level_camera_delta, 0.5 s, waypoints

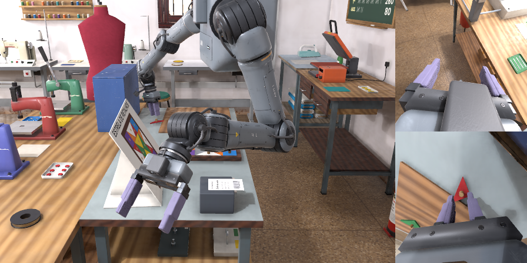R -238 594 1930, 16 98 -9, -69 18 70, 30. L -105 394 600, -40 64 -65, -86 0 52, 94. Base. Camera 1489, 0 34 94, 100 0 0

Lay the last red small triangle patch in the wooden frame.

R505528498499496499500 L500500500 B500500500
